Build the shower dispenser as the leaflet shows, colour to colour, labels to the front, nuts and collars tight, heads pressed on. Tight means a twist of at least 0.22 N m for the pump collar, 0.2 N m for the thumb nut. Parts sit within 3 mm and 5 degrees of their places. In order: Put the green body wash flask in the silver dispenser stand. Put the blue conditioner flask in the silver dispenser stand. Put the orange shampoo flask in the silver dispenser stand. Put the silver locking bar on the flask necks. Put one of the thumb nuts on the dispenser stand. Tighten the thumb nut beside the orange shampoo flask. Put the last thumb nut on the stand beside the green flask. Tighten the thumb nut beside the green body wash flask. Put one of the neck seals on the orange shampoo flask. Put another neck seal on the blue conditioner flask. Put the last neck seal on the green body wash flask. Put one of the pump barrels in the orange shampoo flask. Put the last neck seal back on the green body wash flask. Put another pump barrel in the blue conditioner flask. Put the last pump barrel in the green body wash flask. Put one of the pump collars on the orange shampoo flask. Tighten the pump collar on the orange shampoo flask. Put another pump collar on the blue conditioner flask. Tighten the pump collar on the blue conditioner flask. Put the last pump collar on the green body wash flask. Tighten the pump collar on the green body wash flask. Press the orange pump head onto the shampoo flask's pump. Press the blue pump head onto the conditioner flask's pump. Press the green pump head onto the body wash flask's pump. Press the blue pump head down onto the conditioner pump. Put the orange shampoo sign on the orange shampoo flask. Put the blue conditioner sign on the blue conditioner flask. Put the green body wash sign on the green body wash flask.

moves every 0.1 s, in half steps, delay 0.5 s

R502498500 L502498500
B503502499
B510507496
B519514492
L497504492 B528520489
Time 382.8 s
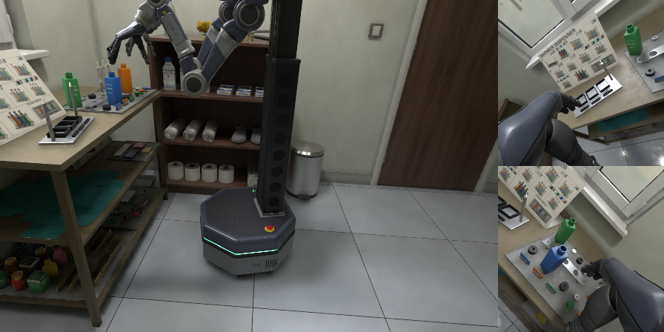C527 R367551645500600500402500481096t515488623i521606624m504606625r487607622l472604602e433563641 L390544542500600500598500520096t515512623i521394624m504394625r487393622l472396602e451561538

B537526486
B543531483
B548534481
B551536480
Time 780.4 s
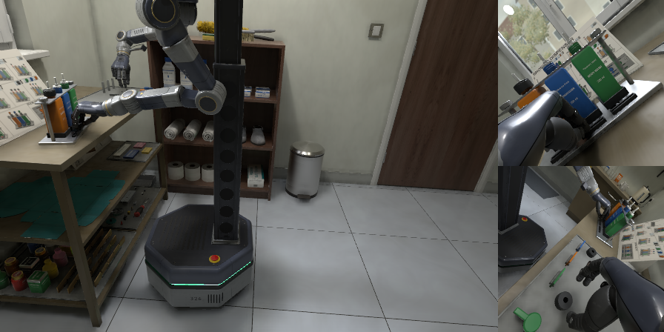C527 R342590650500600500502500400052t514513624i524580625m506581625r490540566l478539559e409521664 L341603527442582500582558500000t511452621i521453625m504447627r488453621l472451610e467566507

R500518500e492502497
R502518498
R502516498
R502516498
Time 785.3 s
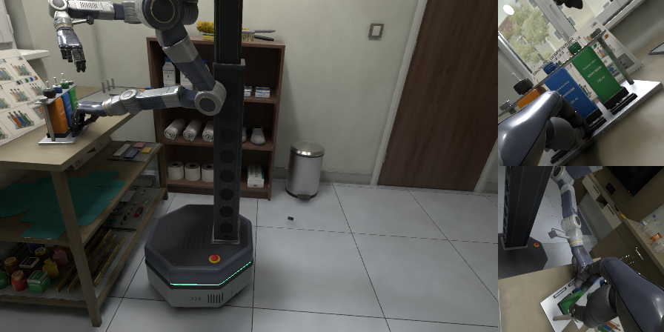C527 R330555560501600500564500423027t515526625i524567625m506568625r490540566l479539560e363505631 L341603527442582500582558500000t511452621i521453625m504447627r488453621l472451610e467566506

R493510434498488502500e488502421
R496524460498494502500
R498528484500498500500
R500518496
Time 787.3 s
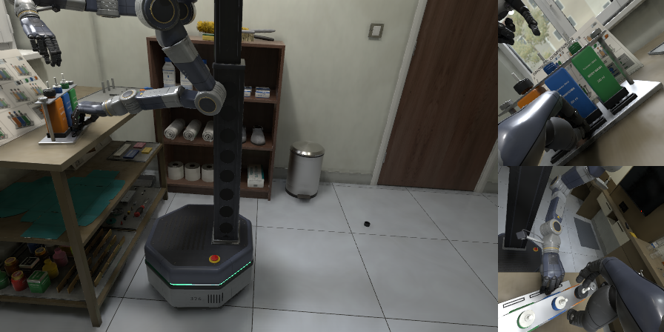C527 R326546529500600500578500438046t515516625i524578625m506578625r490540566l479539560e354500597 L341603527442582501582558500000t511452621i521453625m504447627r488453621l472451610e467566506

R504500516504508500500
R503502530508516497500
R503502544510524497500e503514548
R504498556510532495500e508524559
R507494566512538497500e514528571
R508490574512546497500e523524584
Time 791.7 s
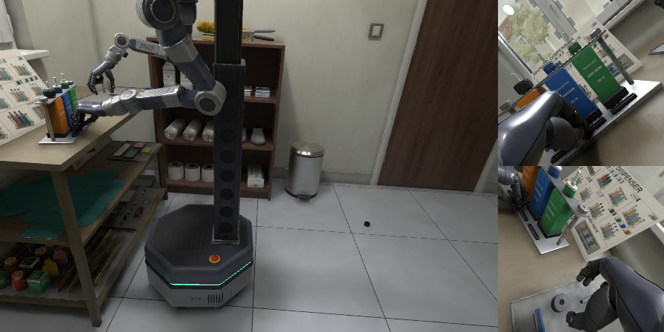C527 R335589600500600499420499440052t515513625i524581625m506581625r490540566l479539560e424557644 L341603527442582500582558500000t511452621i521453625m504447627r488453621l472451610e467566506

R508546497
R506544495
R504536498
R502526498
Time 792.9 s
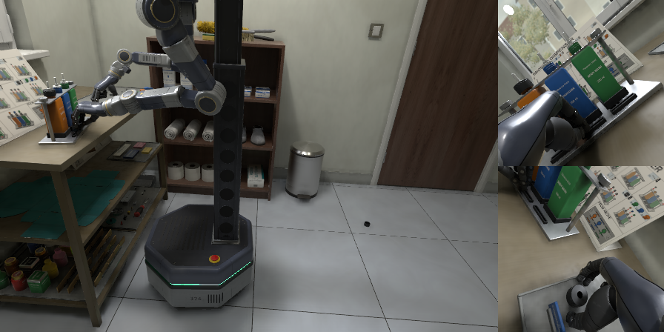C527 R336605600500600500419500441052t515513625i524581625m506581625r490540566l479539560e429562639 L341603527442582500582558500000t511452621i521453625m504447627r488453621l472451610e467566506

Rt501504499i500498500m500499500
Rt501514497i499494499m500494498r500501498l500500498
Rt502525492i499489497m500488496r500500497
Rt503531489i498484496m499484495l501500497
Rr500500497
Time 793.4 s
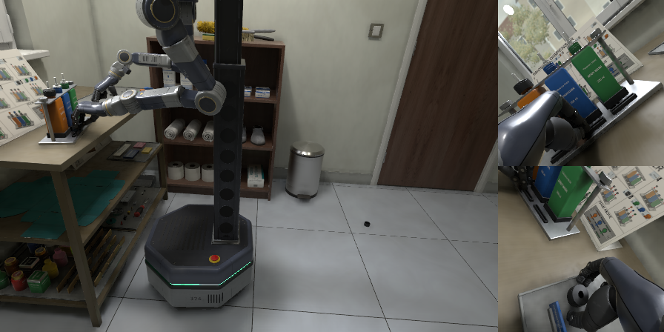C527 R336605600500600500419500441038t515521625i524573625m506573625r490540566l479539560e429562639 L341603527442582500582558500000t511452621i521453625m504447627r488453621l472451610e467566506

Rt503528490i498485496m499485495r500500497l501501497
Rt502525491i499486496m500486495r500500497
Rt502522493i499488497m501488496r500500497l500500498
R502496500t501518495i499490498m501490497r500500497l500500498
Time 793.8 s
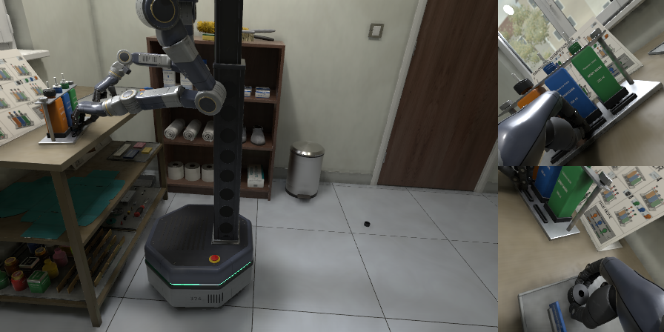C527 R336605600500600500419500441028t515527624i524570625m506570625r490540564l479539558e429562639 L341603527442582500582558500000t511452621i521453625m504447627r488453621l472451610e467566506

R502476498t501516495i499492498m500491497l500500498
R502454496t501514496m500492498r499501498l500501498
R501442488500496500500t501513497i499494499m500493498l500501498e480482524
R500438482500490500500
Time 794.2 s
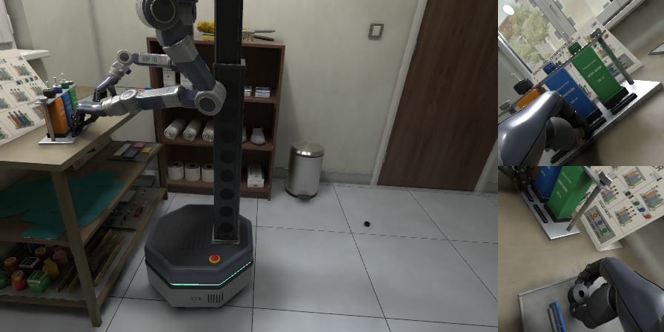C527 R336605600500600500419500441027t515527624i524569625m505570625r491540560l479540555e429562639 L341603527442582500582558500000t511452621i521453625m504447627r488453621l472451610e467566506

R497436472500480500500t501515497i499493499m500492498r500501499l500501499
R496436464500470500500t501515496
R496438458500464500500
R495442452500462500500t501512497i499494499m500493498r500502499
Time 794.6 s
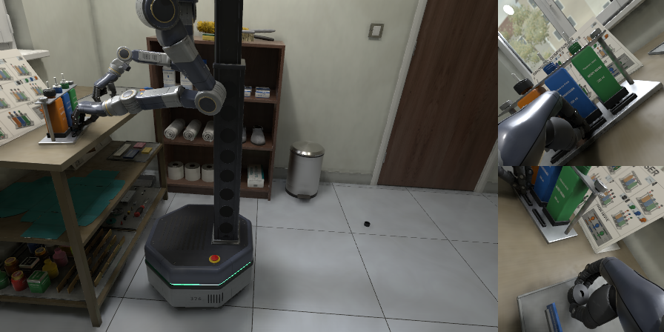C527 R336598599500600500420500441028t515526624i524569625m506570625r490541557l479540552e427560641 L341603527442582500582558500000t511452621i521453625m504447627r488453621l472451610e467566506

R494446446498462500500t501511497i499495499m500494498
R494450442498462500500t501510498
R494452442500462500500t501509498e428458500
R496454444500462500500
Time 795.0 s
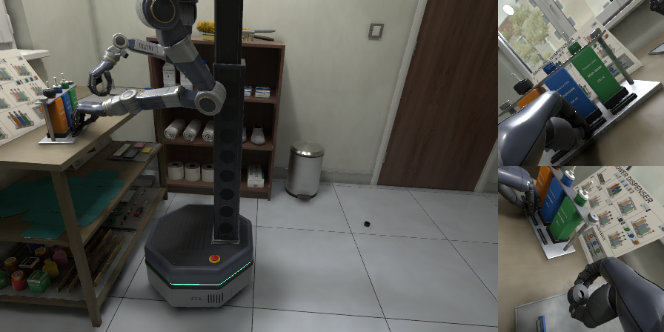C527 R335584593500600500431500427028t515526624i524569625m506570625r490541556l478542551e416553647 L341603527442582500582558500000t511452621i521453625m504447627r488453621l472451610e467566506

R494456440500464500500i500496499
R493458436500464500500
R493460436500462500500t500511498
R494462438500462500500
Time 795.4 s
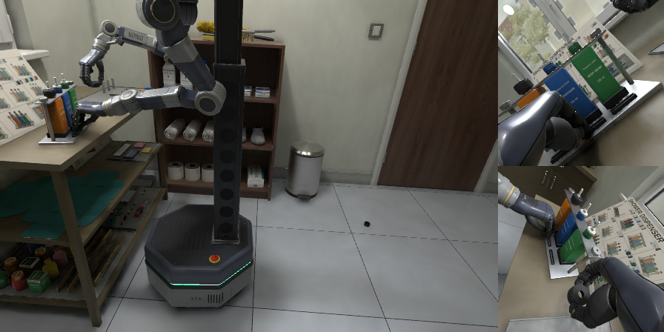C527 R334573581500600500456500410029t515526624i523569626m507570625r490543556l478542551e400545648 L341603527442582500582558500000t511452621i521453625m504447627r488453621l472451610e467566506

R494462438500462500500
R492460439498464500500e437458452
R491458437498464500500t500510498m499495499e440456448
R491460435500462500500t500509498e443456438
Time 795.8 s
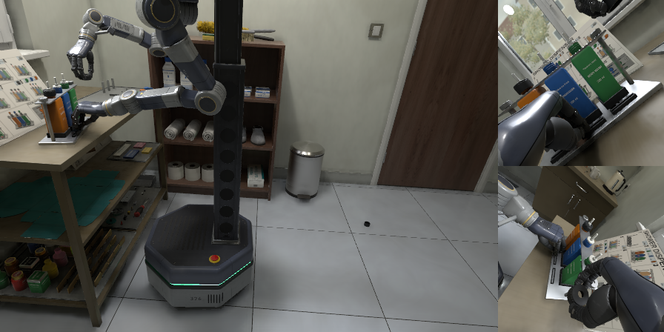C527 R332563568500600500483500401029t516526624i524569625m507570625r490543556l478542551e384537643 L341603527442582500582558500000t511452621i521453625m504447627r488453621l472451610e467566506

R491464433500462500500t500508498i499497499m500496499
R491466435500464500500
R493472436500464500500t501507498
R492480439500464502500t501509497m500495498
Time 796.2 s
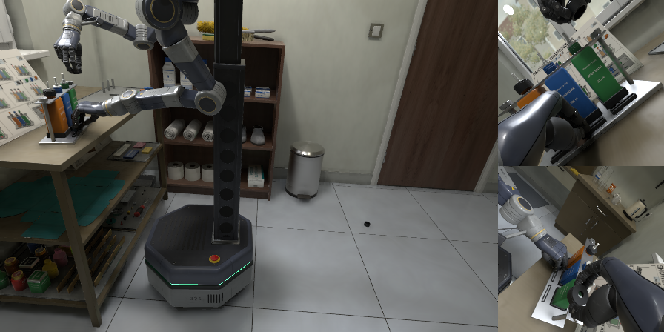C527 R330555555500600500512500401029t515526625i524569625m507570625r490543556l478542551e370528632 L341603527442582500582558500000t511452621i521453625m504447627r488453621l472451610e467566506

R494496446500468502500t501511497i500495499m500494498
R496512458500476500500t501514497i499494499m500493498
R497524474500488500500t501519495i499491498m499491497
R499528488t501520495m499490497
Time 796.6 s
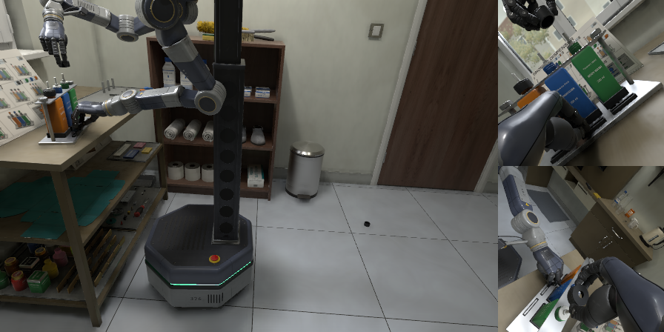C527 R328548542500600500537500407029t515526624i524569625m506570625r490543556l478542551e361521620 L341603527442582500582558500000t511452621i521453625m504447627r488453621l472451610e467565506

R500520498i499490498
Rt501517495i499491498m500490497
R502500500t501516496i499492498
Rt501514496i499493498m500492497
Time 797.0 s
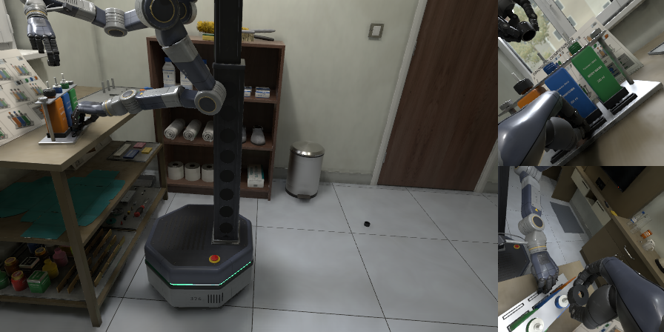C527 R326547529501600500559500419028t516526624i524569625m507570625r490543556l478542551e356516603 L341603527442582501582558500000t511452621i521453625m504447627r488453621l472451610e467565506

R502502500500498500500t501512497i499494499m500493498e498494500
R504522502t501511497e500504504
R504540504i499495499
R504548504
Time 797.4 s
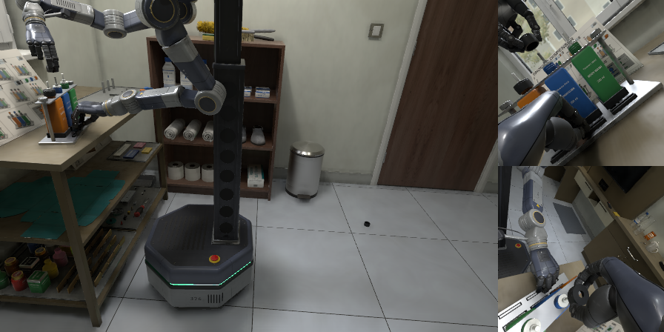C527 R326551529500600500559500419028t515527624i524569625m506570625r490543556l478542551e356518602 L341603527442582500582558500000t511452621i521453625m504447627r488453621l472451610e467565506

R502544500
R502534498
R502524500t500513497i500494499
R502518500
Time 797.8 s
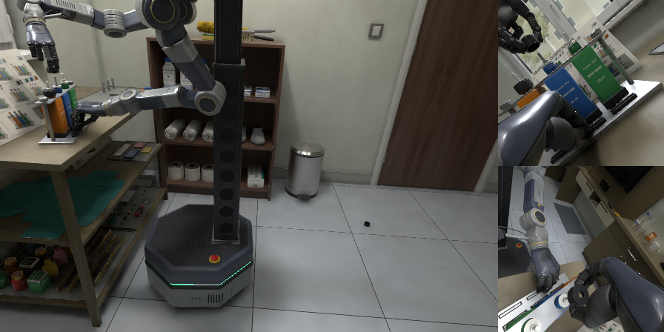C527 R326554529500600500560500420028t516526624i524569625m506570625r490543556l478542551e357519603 L341603527442582501582558500000t511452621i521453625m504447627r488453621l472451610e467566506

R502514500
R502508500
R502504500
hold
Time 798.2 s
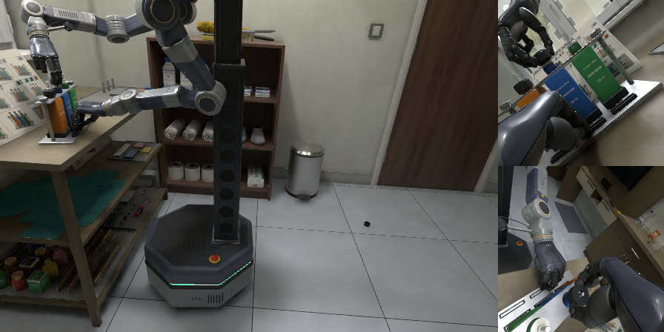C527 R326563529500600500560500420028t516526624i523569625m506570625r490543556l478542551e358524603 L341603527442582501582558500000t511452621i521453625m504447627r488453621l472451610e467566506

Rt501511498i499495499
hold
Rm500494498
R502498502500502500500t502516495i499493498m500491497
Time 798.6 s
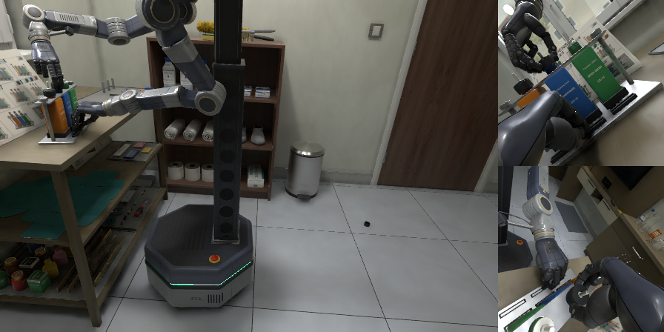C527 R326566529500600500560500420028t515526624i524569625m506570625r490543556l478542551e358525603 L341603527442582501582558500000t511452621i521453625m504447627r488453621l472451610e467566506

R502498502500504500500t502517495i499492498
R502498502500508500500
R502498500500512500500t502518495m500490497
R502500500500534502500t502519495i498491498e510510533
R502500502500570502500m500489497
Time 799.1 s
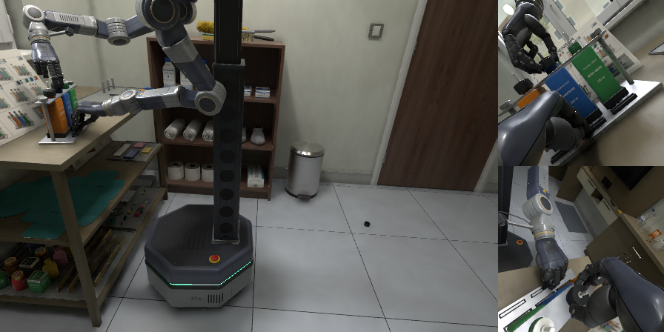C527 R326566529500600500559500419028t515526624i524569625m506570625r490543556l478542551e359525603 L341603527442582501582558500000t511452621i521453625m504447627r488453621l472451610e467566506

R504500502500590500500
R504500500500596500500e529522561
R504500498500594500500t503517495i499492498m500490496
R502500498500592500500e519520524
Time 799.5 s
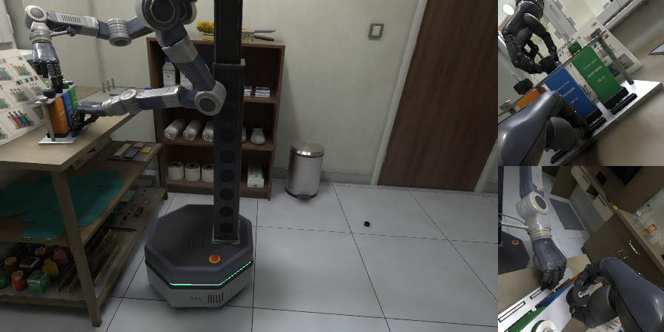C527 R326566529500600500547500412028t515526624i524569625m506570625r490543556l478542551e360526607 L341603527442582501582558500000t511452621i521453625m504447627r488453621l472451610e467566506

R502500498500592500500t503515496m500490497
R502500496500592500500t502516495
R502502496500594500500t502517495
R502502496500596500500
